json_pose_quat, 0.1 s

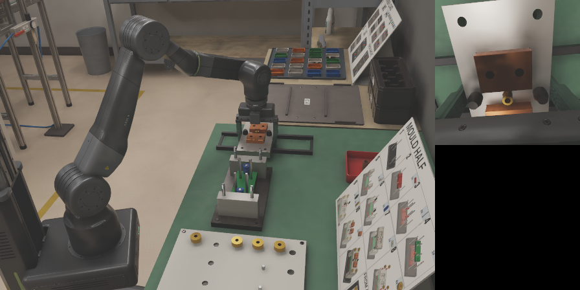R 587 230 7, 0 0 -100, 94 -34 0, 104. Camera 349 -964 742, 7 85 -53, 99 -13 -7
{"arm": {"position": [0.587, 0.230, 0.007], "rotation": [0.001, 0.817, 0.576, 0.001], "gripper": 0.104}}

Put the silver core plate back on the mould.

{"arm": {"position": [0.587, 0.230, 0.012], "gripper": 0.094}}
